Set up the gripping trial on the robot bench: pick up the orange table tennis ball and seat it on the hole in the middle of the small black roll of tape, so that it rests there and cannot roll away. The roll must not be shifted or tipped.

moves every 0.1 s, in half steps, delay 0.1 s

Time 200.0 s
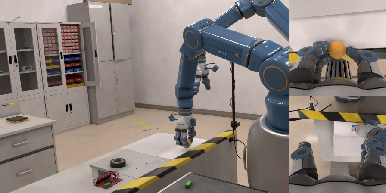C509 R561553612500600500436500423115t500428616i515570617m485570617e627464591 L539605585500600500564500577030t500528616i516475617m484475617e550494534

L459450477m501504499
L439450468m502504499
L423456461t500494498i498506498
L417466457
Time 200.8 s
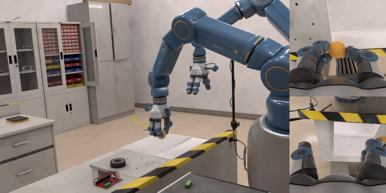C509 R561553612500600500436500423115t500428616i515570617m485570617e627464591 L510589570500600500564500577029t500527615i516475618m484476617e539487517

L415496454
L413500455
L413504455
L415506454
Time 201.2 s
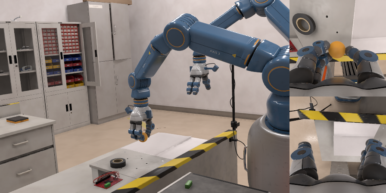C509 R561553612500600500436500423115t500428616i515570617m485570617e627464591 L490589560500600500564500577029t500527615i516475618m484476617e531492510

L419510456i496506497
L428514461
L443516469501500502500
L458514478
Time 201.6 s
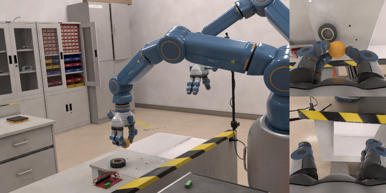C509 R561553612500600500436500423115t500428616i515570617m485570617e627464591 L474592551500600500564500577029t500527615i516475617m484476617e525501506

L472512485
L482510491
L491506495i495506498m504504498
L497504497
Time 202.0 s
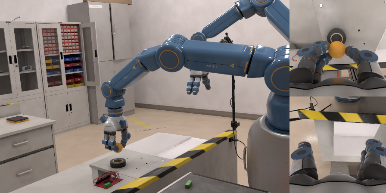C509 R561553612500600500436500423115t500428616i515570617m485570617e627464591 L468594549500600500564500577029t500527615i516475617m484476617e523508505

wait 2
L500498500
hold
L500504500
L500524503
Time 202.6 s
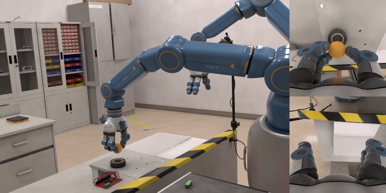C509 R561553612500600500436500423115t500428616i515570617m485570617e627464591 L467595548500600500564500577029t500527615i516475617m484476617e523508505

L500542503
L500542503
L498530501
L500518500
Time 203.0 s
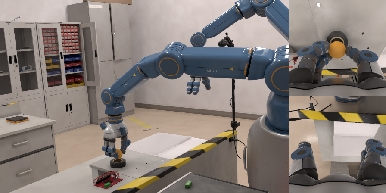C509 R561553612500600500436500423115t500428616i515570617m485570617e627464591 L467602549500600500564500577029t500527615i516475617m484476617e523514506

L502510499
hold
Li494506497m505504498
L500500500
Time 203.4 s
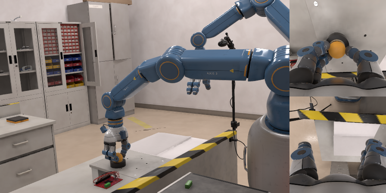C509 R561553612500600500436500423115t500428616i515570617m485570617e627464591 L467605549500600500564500577029t500527615i516475617m484476617e523517507

hold
hold
Lt500496498i498505498m502503499
L502496499t500499500i499501500m501501500
L502494499t500501500i500499500m500499500
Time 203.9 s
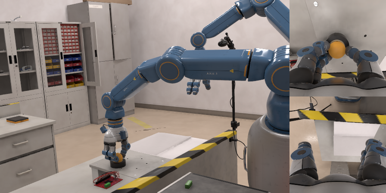C509 R561553612500600500436500423115t500428616i515570617m485570617e627464591 L467605549500600500564500577029t500527615i515475617m484476617e523517507

L500490500t500501500i500498500m500498500
L502478499t500502500i499498500m501498500
L504462499t500503500i499497500m501497500
L512438495t500507500i499493500m501492500
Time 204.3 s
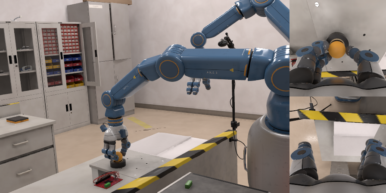C509 R561553612500600500436500423115t500428616i515570617m485570617e627464591 L467602549500600500564500577033t500529616i516473617m484474617e523515506

L519418489t500512500i500488500m500487500e504422471
L529422481t500516500i500484500m500483500e509416464
L534438479i500486500m500485500
L530458483
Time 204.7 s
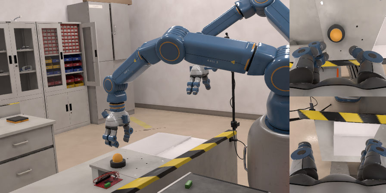C509 R561553612500600500436500423115t500428616i515570617m485570617e627464591 L471587547499600501564500577052t500539616i515464618m484465617e524499501

L521476488
L512490493
hold
hold
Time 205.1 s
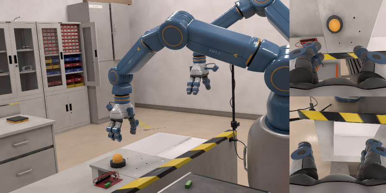C509 R561553612500600500436500423115t500428616i515570617m485570617e627464591 L476581544499600500564500577069t500547616i515455618m484455617e526490498

hold
hold
hold
hold
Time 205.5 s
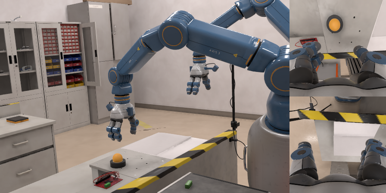C509 R561553612500600500436500423115t500428616i515570617m485570617e627464591 L476581544500600500564500577070t500547616i515455618m484455617e526490498

hold
hold
hold
hold
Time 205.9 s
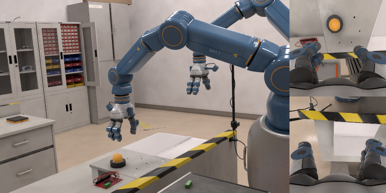C509 R561553612500600500436500423115t500428616i515570617m485570617e627464591 L476581544500600500564500577070t500547616i515455618m484455617e526490498

done
